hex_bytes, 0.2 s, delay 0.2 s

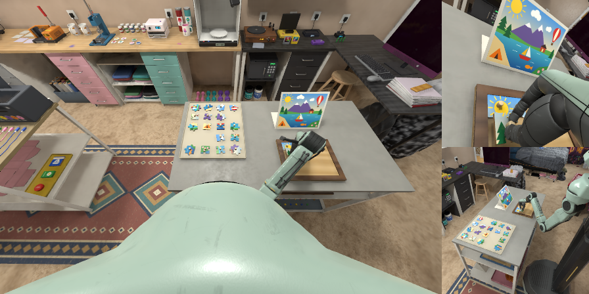R 384 688 423, 0 100 0, 55 0 84, 0, tips 19 42 148, 22 67 150, 8 55 76, -14 52 67. Base. Head 0 57. Camera 755, -1 84 54, 100 1 0

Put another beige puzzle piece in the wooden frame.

7F880183A800800800FFF800800800800800800800800800800800800800800800800800
